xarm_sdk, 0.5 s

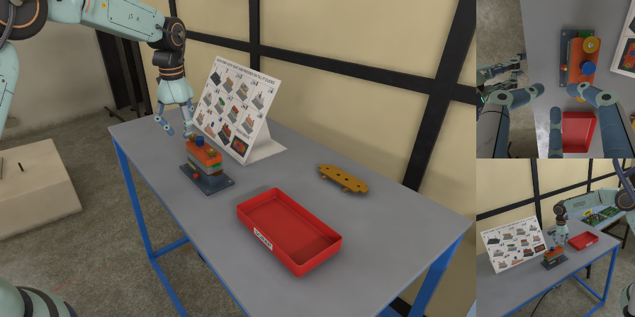R 445 294 195, 1 1 -100, 93 -37 1, 38, tips 0 -27 147, 23 13 147, -23 13 147. Base. Camera 256 -454 568, 37 76 -53, 89 -46 -4
arm.set_servo_cartesian([444.6, 293.7, 194.8, 179.7, -0.6, 68.1])
arm.set_gripper_position(228)
arm.move_thumb(0.0, -27.4, 146.8)
arm.move_index(23.3, 13.4, 146.7)
arm.move_middle(-23.5, 13.3, 146.7)
base.move(0.0, 0.0, 0.0)

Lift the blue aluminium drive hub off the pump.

arm.set_servo_cartesian([445.2, 293.9, 194.6, 179.7, -0.6, 68.1])
arm.set_gripper_position(224)
arm.move_thumb(0.0, -26.8, 146.1)
arm.move_index(23.0, 13.1, 146.1)
arm.move_middle(-23.9, 13.1, 146.1)
base.move(70.5, 41.4, 0.1)
